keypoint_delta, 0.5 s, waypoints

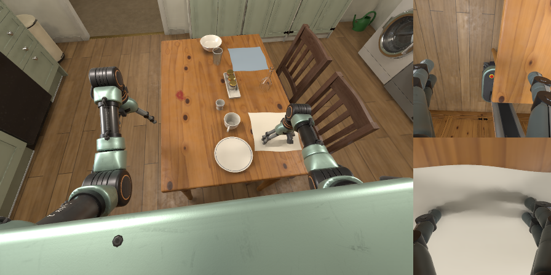R 361 789 409, 0 100 0, -100 0 -9, 116, tips 0 -68 145, 12 66 147, -12 66 147. L -295 606 393, 0 100 0, 99 0 12, 126, tips 0 75 145, 12 -74 147, -12 -74 147. Camera 1555, 0 88 47, 100 0 0

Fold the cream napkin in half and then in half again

R511503442494502498503499500t500501500i500499501m500499501 L501499500
